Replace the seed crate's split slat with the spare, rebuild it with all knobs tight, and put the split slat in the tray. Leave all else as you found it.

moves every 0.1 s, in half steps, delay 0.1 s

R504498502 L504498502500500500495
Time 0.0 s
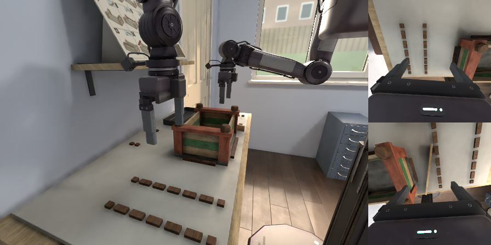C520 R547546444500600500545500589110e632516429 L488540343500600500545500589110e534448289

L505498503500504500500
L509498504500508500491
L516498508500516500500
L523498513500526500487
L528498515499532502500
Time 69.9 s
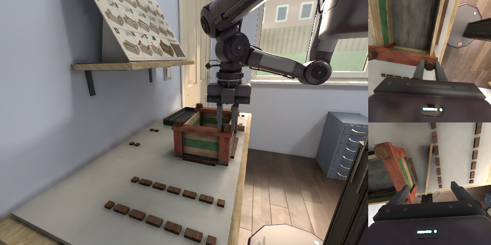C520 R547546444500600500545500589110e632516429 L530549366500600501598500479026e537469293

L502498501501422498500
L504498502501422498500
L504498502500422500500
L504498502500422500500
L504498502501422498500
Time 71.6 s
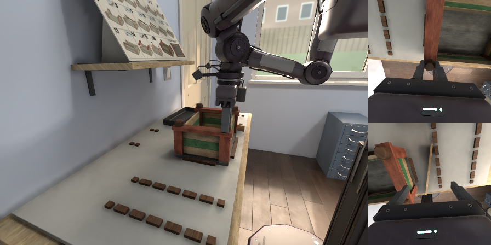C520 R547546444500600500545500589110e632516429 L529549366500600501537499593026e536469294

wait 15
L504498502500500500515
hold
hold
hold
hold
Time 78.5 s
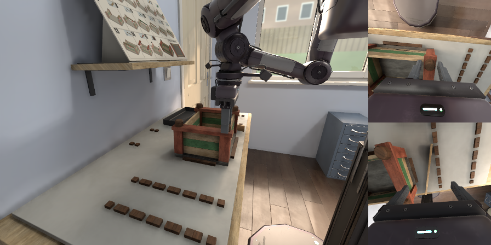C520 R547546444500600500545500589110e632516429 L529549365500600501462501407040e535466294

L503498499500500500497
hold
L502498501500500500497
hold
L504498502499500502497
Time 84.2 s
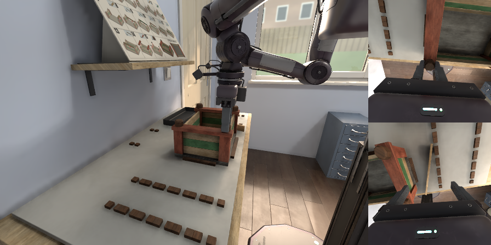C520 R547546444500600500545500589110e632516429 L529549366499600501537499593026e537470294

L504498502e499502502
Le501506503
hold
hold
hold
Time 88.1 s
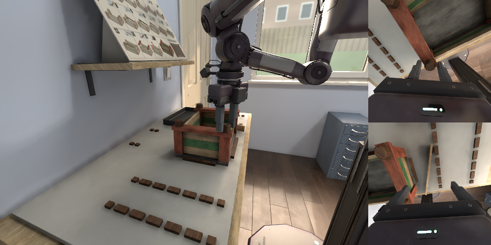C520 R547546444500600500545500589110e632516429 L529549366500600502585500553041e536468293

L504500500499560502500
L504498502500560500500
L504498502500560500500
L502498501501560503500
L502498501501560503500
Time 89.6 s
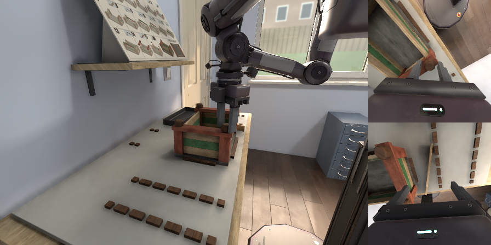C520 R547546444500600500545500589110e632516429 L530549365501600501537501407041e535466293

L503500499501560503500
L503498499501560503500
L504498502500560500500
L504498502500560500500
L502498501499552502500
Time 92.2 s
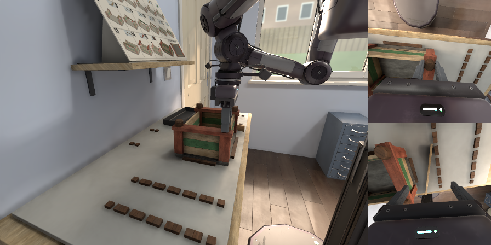C520 R547546444500600500545500589110e632516429 L529549365501600501463502407027e535465294

hold
L504498502500500500497
L504498502500500500497
L504498502500500500497
hold
L504498502500500500497
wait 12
L504498502500488500500
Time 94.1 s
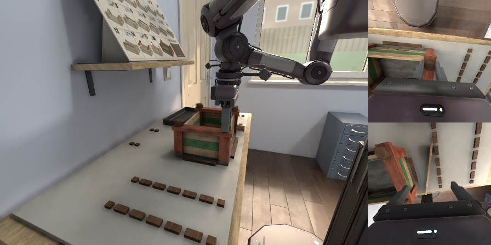C520 R547546444500600500545500589110e632516429 L529549365500600501463501407026e535466294

L502498501500458500500
L502498501501432498500
L502498501501422498500
L502498501500422500500
L502498501500422500500
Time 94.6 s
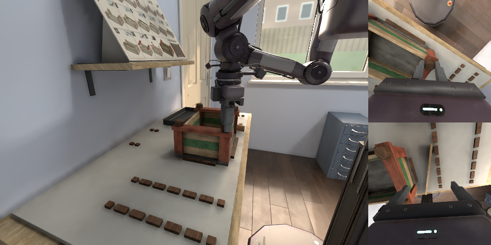C520 R547546444500600500545500589110e632516429 L530549365501600501514501401026e535466294

L502498501500422500500
L502498501500422500500
L502498501500422500500
L502498501500422500500
L502498501500422500500
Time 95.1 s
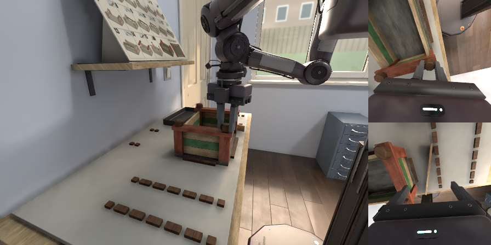C520 R547546444500600500545500589110e632516429 L530549366500600502577501437026e536468293

L504498502501422498500
L504498502501422498500
L503498499500422500500
L503498499500422500500
L504498502500422500500
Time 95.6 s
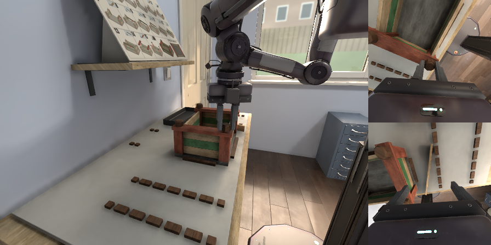C520 R547546444500600500545500589110e632516429 L529549366500600502600500507026e537469293

L502498501500424500500
L503498499501422498500
L503500499501422498500
L502500501500422500500
L502498501498422499500
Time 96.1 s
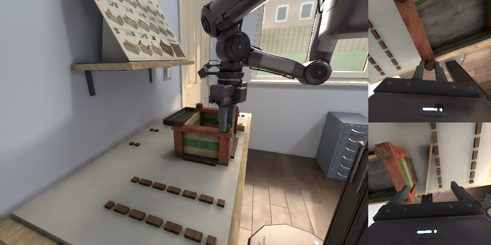C520 R547546444500600500545500589110e632516429 L529549366499600502569499572026e537470293

L502498501498434499500
L502498501500466500500
hold
hold
L502498501500500500500
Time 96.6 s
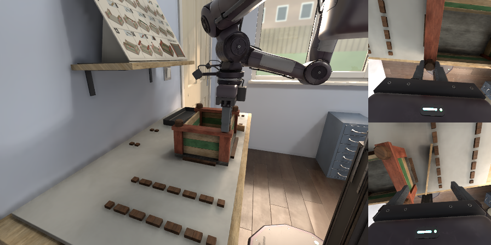C520 R547546444500600500545500589110e632516429 L529549366499600501537499593026e536469294

hold
Le495492502
L502496501
hold
Le494492504
L502496501
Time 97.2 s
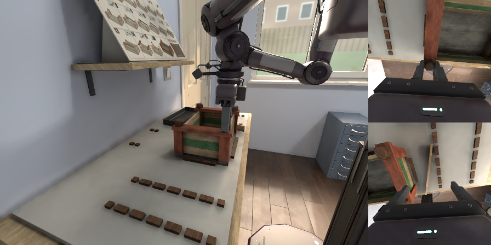C520 R547546444500600500545500589110e632516429 L529548366499600501537499593026e536468294

hold
L504496500
L504496500e495490502
Le494488504
L502496501
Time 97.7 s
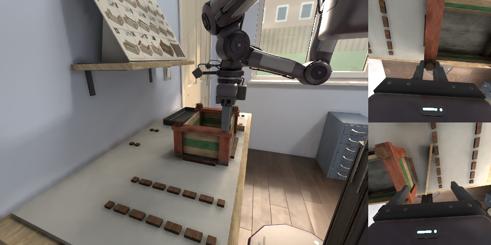C520 R547546444500600500545500589110e632516429 L529548366499600501537499593026e535466294

hold
hold
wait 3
L504492500500500500490e494492504
L504484500500500500490e492484503
L500476500499502502490e492478503
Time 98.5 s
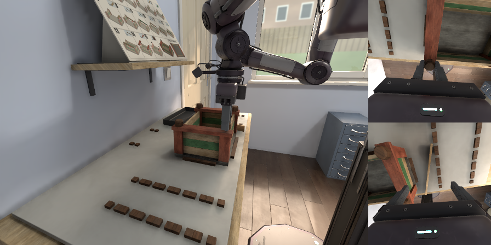C520 R547546444500600500545500589110e632516429 L529547366500600501537499593026e534464294

L499472497499504502500e494474499
L492476488500512500500e497470492
L486484478498522499500e500470485
L478494470498530499500e507474481
L474500466500534500500e513480477
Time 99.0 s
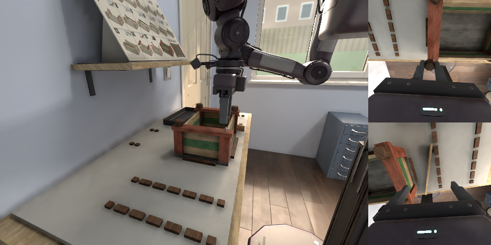C520 R547546444500600500545500589110e632516429 L527541363499600501546500589026e533457292

L475500464500536500500
L477500465500536500500
L476500467498536499500
L474504466498536499500
L472508465499536502500
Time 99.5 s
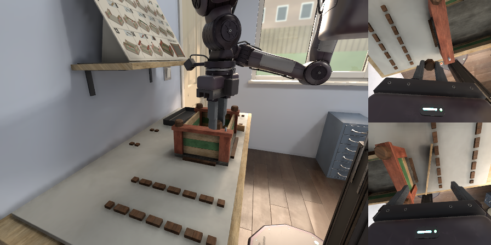C520 R547546444500600500545500589110e631516428 L519542353500600500573499568026e538452285

L474514466499536502500
L476520467499536502500
L476524467500536500500
L476524467500536500500
L475522469500536500500
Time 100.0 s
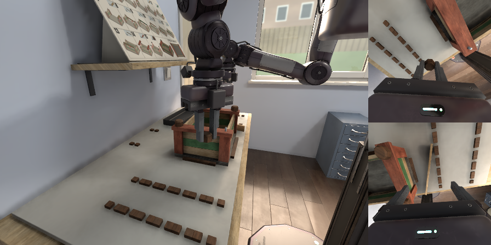C520 R547546444500600500545500589110e631516429 L511547344500600500592500539026e541452282

L475524469499536502500
L477524469499536502500
L476524467500536500500
L474526466500536500500
L474526466499536502500
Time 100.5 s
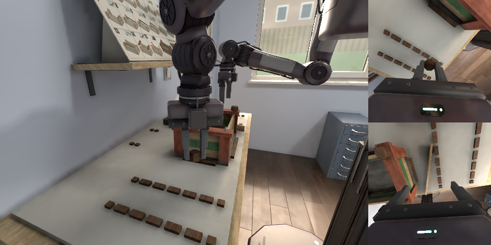C520 R547546444500600500545500589110e632516428 L504554334500600500600500506026e542452280

L474526466501536503500
L476526467500536500500
L479526468500534500500
L485530475499528502500
L490536482499520502500
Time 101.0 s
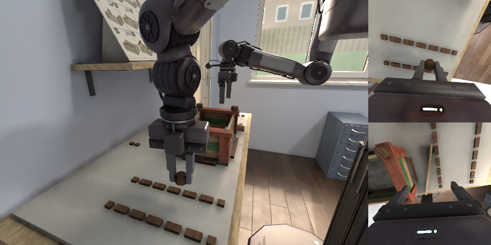C520 R547546444500600500545500589110e632516428 L496562325500600500596500472026e542454281

L495542491500510500500
L499544497
L503536499
L504522502
hold
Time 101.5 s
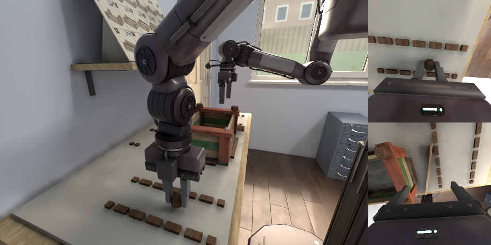C520 R547546444500600500545500589110e632516428 L494574322500600500593500463026e539458285

hold
hold
L502498501500502500500
hold
L502500501
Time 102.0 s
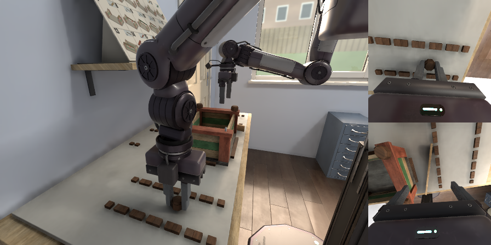C520 R547546444500600500545500589110e632516428 L494575322500600500593500462026e539459285

L502502501
L504504502
L504502502
L504502500
L503504499
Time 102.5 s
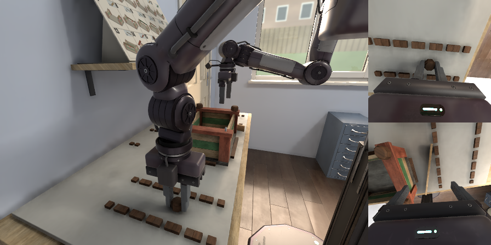C520 R547546444500600500545500589110e632516428 L494576322500600500593500462026e539459286

L502504501
L504502502
L504502502
L504502502
L504498502
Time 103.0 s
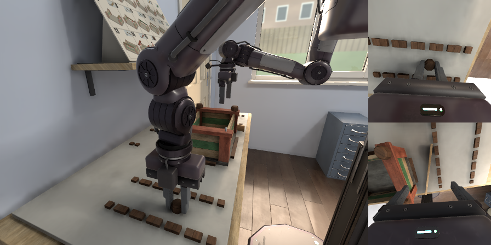C520 R547546444500600500545500589110e632516428 L494577322500600500593500462026e539460286

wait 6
L502498501500500500516
hold
L504498502
hold
hold
